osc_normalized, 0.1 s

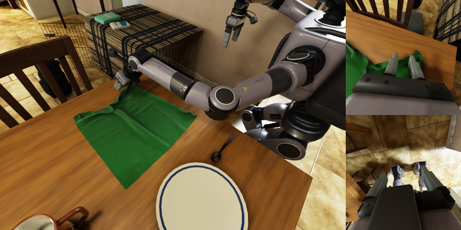R 403 18 889, 0 0 -100, 0 -100 0, 94. L 569 606 821, 62 9 -78, 14 -99 0, 30. Camera 40 888 1278, 42 -51 -75, -73 -68 6

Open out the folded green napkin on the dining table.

[0.000, 0.000, 0.000, 0.000, 0.000, 0.000, -1.00, 0.034, -0.063, 0.005, -0.004, -0.004, 0.022, 0.36]
